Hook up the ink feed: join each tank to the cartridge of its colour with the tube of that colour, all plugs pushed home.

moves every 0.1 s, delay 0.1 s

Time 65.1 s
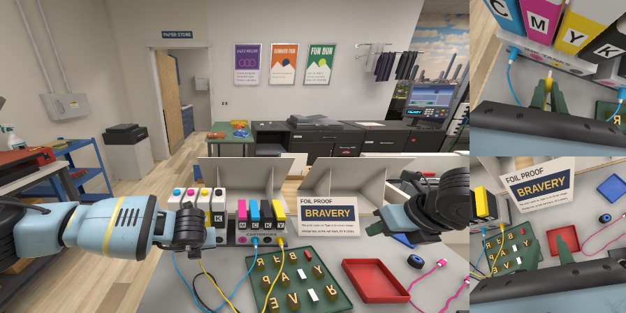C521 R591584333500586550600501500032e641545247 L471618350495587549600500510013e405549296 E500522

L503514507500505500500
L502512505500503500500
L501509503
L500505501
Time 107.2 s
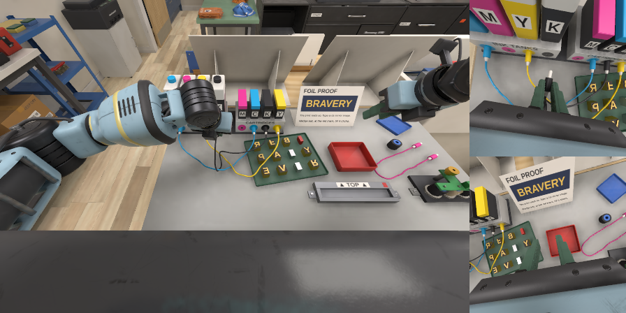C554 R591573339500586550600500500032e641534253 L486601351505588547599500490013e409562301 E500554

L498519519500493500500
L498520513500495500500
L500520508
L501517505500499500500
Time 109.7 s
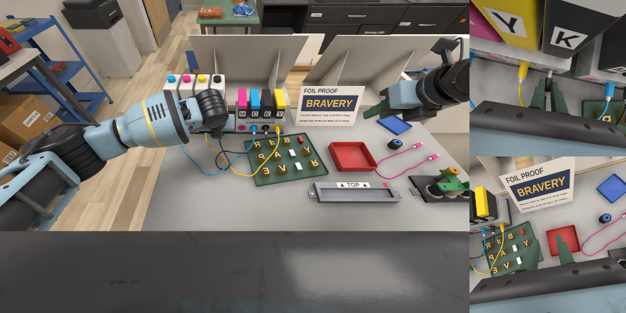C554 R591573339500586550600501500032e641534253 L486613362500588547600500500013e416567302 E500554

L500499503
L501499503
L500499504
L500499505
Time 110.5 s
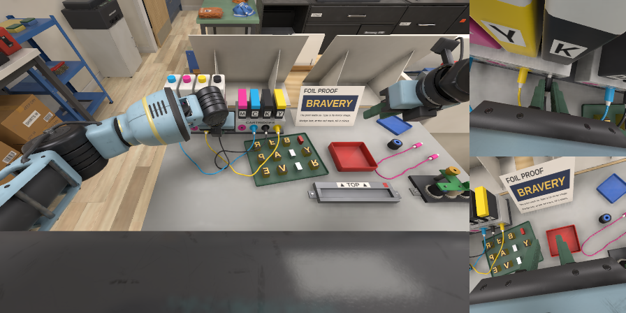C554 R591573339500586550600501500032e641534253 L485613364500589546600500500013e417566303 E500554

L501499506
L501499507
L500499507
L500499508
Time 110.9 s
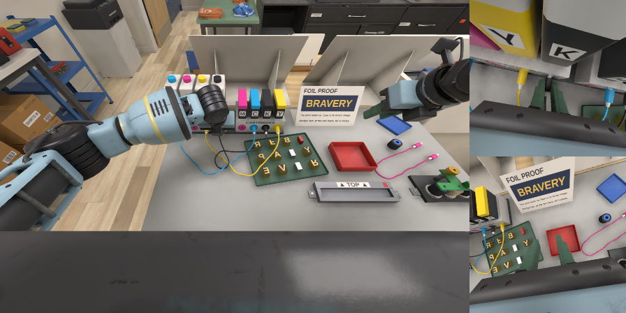C553 R591573339500586550600500500032e641534254 L486613365500589545600500500013e418566303 E500554

L500499508
hold
L500499506
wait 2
L500499504
L500499502
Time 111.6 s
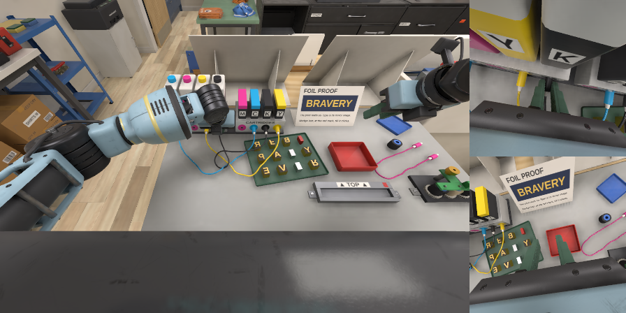C553 R591573339500586550600500500032e641534254 L485613366500589545600500500013e418566303 E500554

L500499500e497497500
L500499498
hold
hold
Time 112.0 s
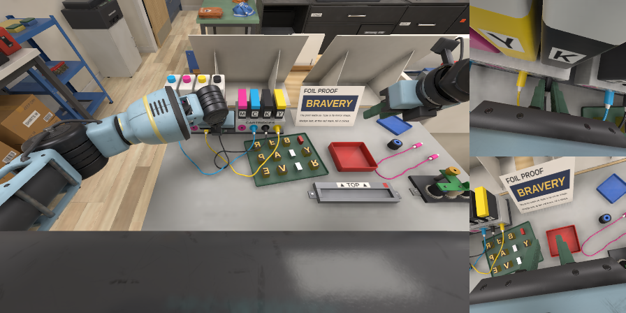C554 R591573339500586550600501500032e641534253 L485614365500589547600500500013e417565303 E500554

hold
hold
hold
L500500499
hold
hold
hold
L500500500
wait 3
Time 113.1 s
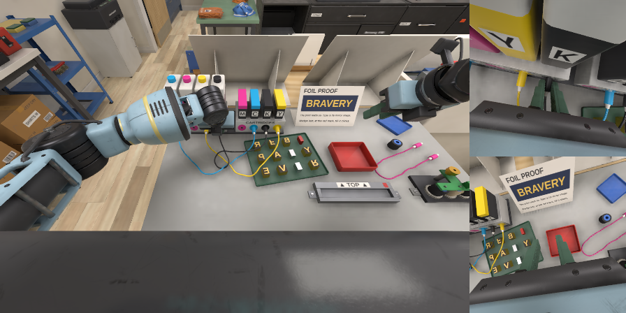C554 R591573339500586550600501500032e641534253 L485614366500588547600500500013e418566303 E500554

L500500500500500500517
hold
hold
hold
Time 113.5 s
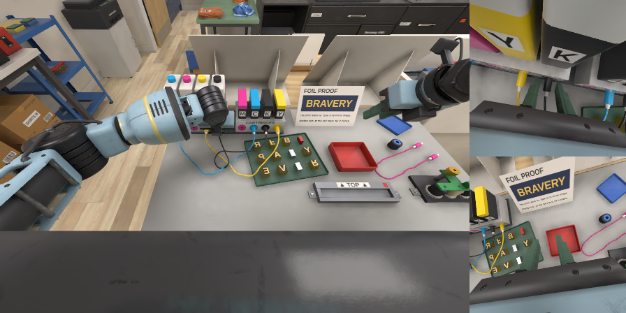C554 R591573339500587550600501500032e641534253 L485614365500588547600500500030e418566303 E500554

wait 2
R496499500499501500500 L500495498500500500503
R491499500499503500500 L500489495
R485500501500506500500 L499484494
R480501501499507500500 L497482493
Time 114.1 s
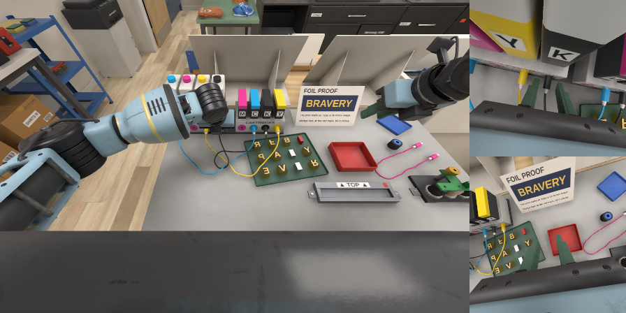C554 R589573339501587549600501497032e641534255 L485611364500588547600500500033e417565303 E500554

R475501502498509500500 L496477491
R471501504498511500500 L496471489
R466501505499513501500 L494466484
R463501505498515501500e473489539 L491463479e486482500
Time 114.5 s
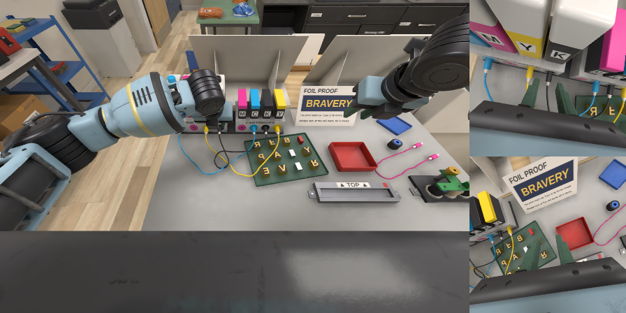C554 R577573340508588547598501482032e635532266 L484599360500588547600500500033e414561303 E500554

R462502504498515501500 L486465477
R461502504498515501500 L482468477
R461504504498515501500 L479474475500501500500
R461504503498515501500e461493533 L478477473500503500500
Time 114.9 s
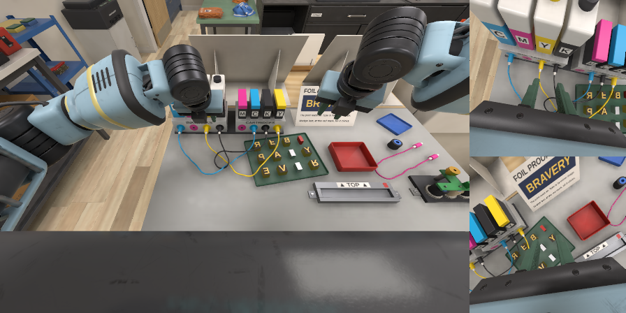C554 R561574342517590541592501460032e622528283 L478585350501588547600500499033e407555302 E500554

R461503503498515501500 L477481476500508500500
R461500503498515501500 L476483482501512500500
R463501502498514501500 L479488488501512500500
R468501501498512500500 L485492492501511500500
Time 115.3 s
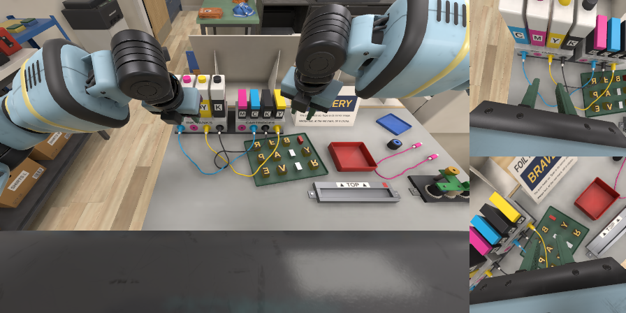C554 R544575344524591534580501440032e605526296 L467577341507587548599500487033e394552297 E500554

R474501501498509500500 L490495495501510500500
R479501502499507501500e476497509 L492497496501508500500
R484501501500506501500 L494498497500506500500
R489500501500504500500 L496499498500504500500
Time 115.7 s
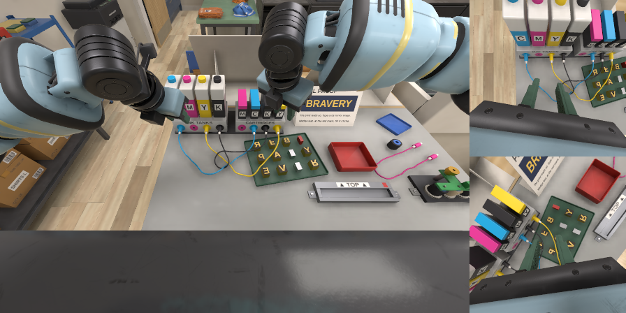C554 R533576344528592528571500430032e592526303 L463575338513587548596500473033e386551291 E500554

R494501501499502500500 L498501499500502500500
L500500500
hold
hold
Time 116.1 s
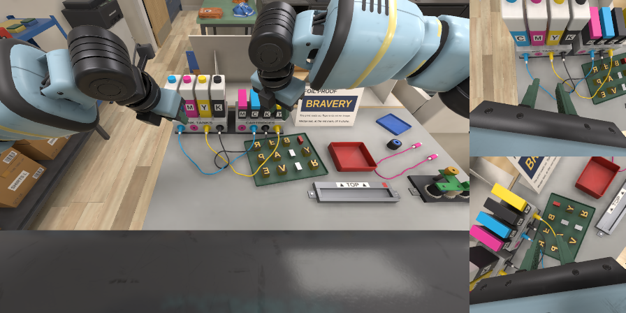C554 R531576345529592527569499428032e588526304 L462575338515587548596500471033e384551290 E500554

hold
B500497499
B501494499
B501491498
B501488497
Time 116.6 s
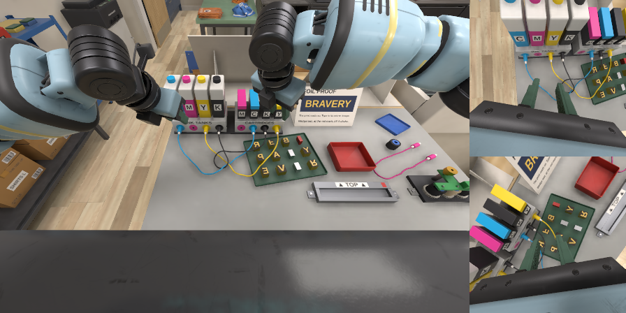C554 R531576345529592527569499428032e588526304 L462575338515586548596500471033e385551290 E500554

L500500500 B501485496
B502482496
B502479495
B503477494
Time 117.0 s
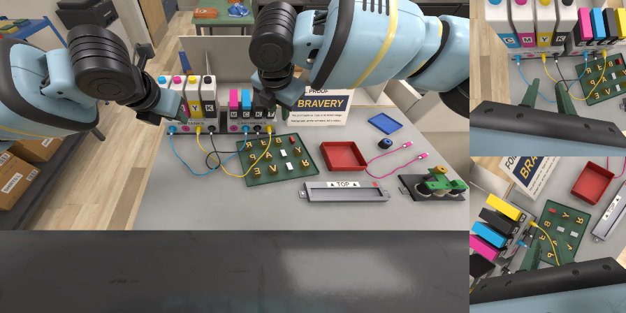C554 R531576345529592527569499428032e588526304 L462575338515586548596500471033e384551290 E500554

B503475494
B503473494
B503470493
B503468492
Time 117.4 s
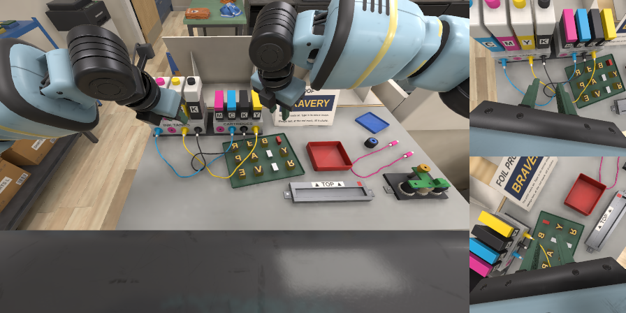C554 R531576345529592527569499428032e588526304 L462575338515587548596500471033e384551290 E500554

B503466492
B503465491
B504464491
B504463491
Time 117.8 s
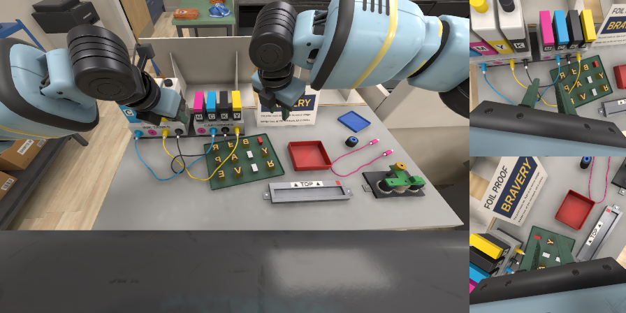C554 R531576345529592527569499428032e588526304 L462575338515587548596500471033e384551290 E500554

B504461491
B504460491
B504460490
B504460490
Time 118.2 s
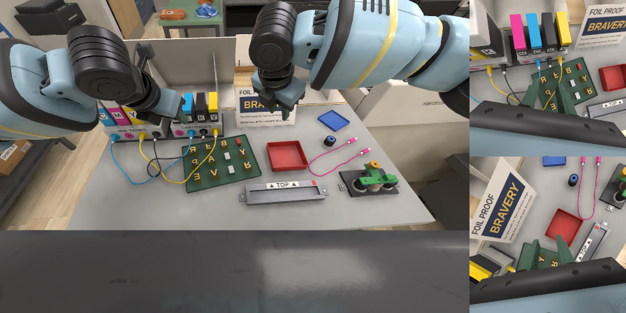C554 R531576345529592527569499428032e588526304 L462575338515587548596500471033e384551290 E500554

B504461490
B504461491
B504461491
B504462491
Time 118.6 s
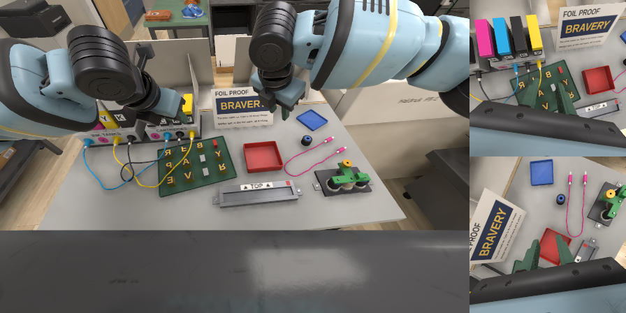C554 R531576345529592527569499428032e588526304 L462575338515587548596500471033e384551290 E500554

B504463491
B503464491
B503465492
B503467492
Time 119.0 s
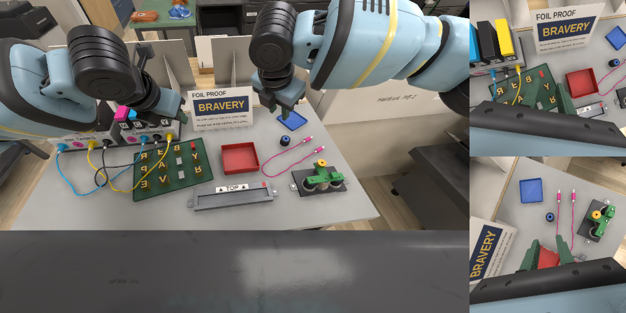C554 R531576345529592527569499428032e588526304 L462575338515587548596500471033e384551290 E500554

B503470493
B503472493
B503473494
B503475494
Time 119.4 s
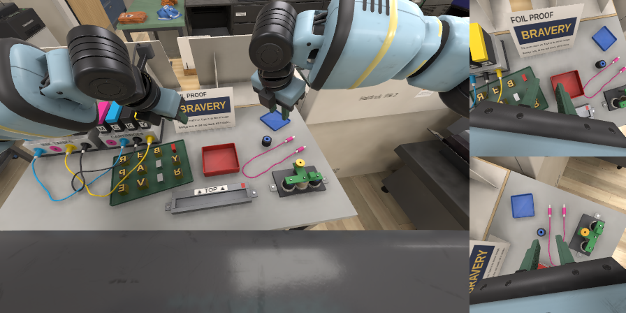C554 R531576345528592527569499428032e588526304 L462575338515587548596500471033e384551290 E500554

B502478495
B502481495
B502484496
B502487497
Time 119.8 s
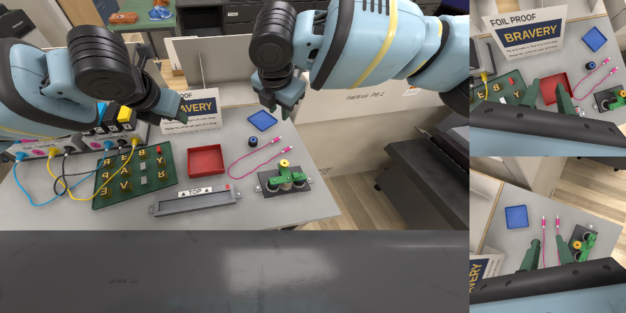C554 R531576345528592527569499428032e588526304 L462575338515587548596500471033e384551290 E500554

B501490497
B500493498
B500495499
hold
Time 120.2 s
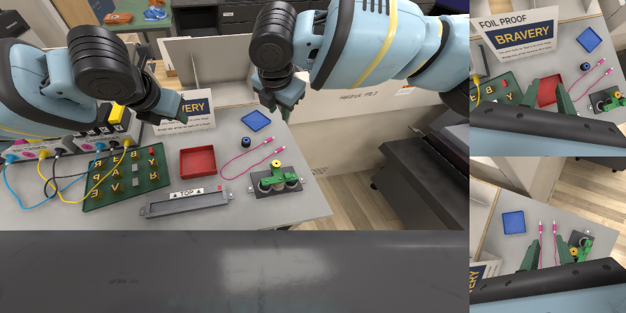C554 R531576345528592527569499428032e588526304 L462575338515587548596500471033e384551290 E500554

hold
hold
hold
hold
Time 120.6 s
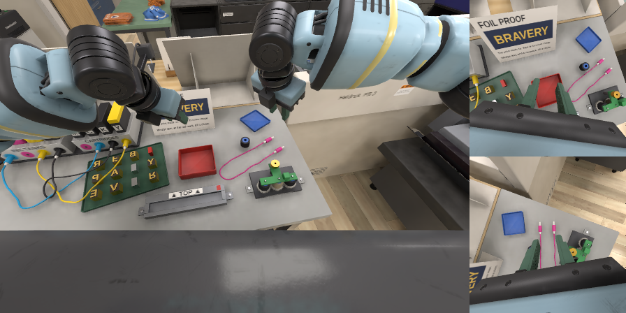C554 R531576345529592527569499428032e588526304 L462575338515587548596500471033e384551290 E500554

hold
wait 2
R501505500500501500500
R502510500500502500500
R504516500500503500500
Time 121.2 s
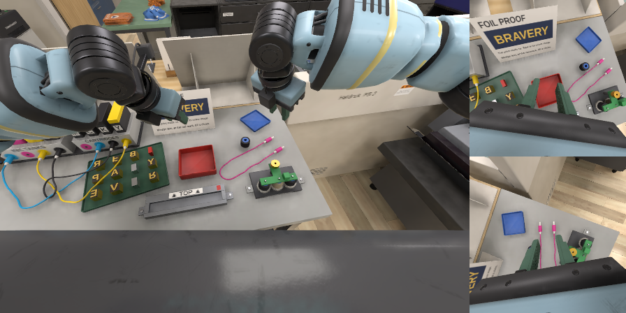C554 R531577345529592527569499428032e588526304 L462575338515587548596500471033e384551290 E500554

R505520499500504500500
R506526499500506500500
R506529500501506500500
R506532501500506500500
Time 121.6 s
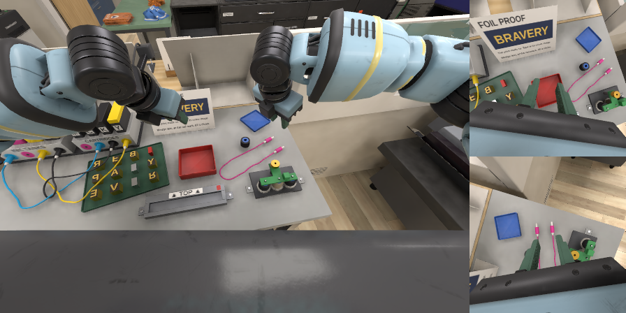C554 R533585345530592525564499423032e589531305 L462575338515587548596500471033e384551290 E500554

R506533501500506501500e501515501
R505533500500505501500
R504532499501504500500
R503528498
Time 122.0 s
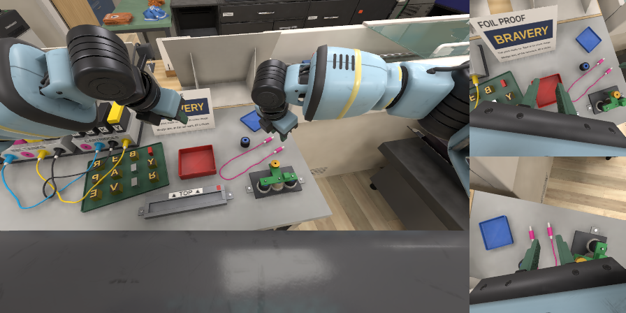C554 R536599345532592522557500418032e589538305 L462575338515587548596500471033e384551290 E500554

R503522499500501500500
R502516500500501500500
R501512500
R500507500
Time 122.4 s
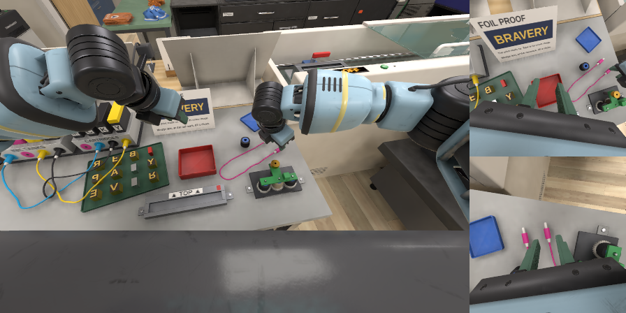C554 R537609344533592522555500416032e589544305 L462575338515587548596500471033e384551290 E500554

hold
hold
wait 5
R501505501
R502510502
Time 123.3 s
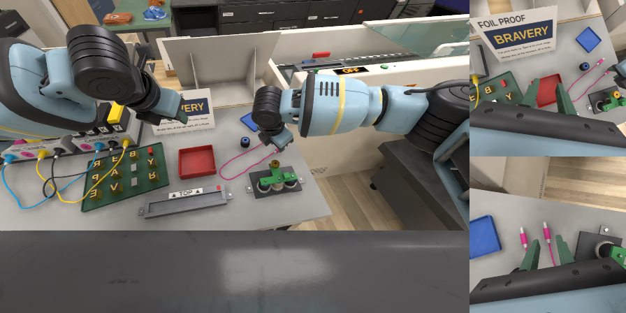C554 R537611344533592522555500417032e589545305 L462575338515587548596500471033e384551290 E500554

R503516504e499505500
R504518505
R504516505
R504511503
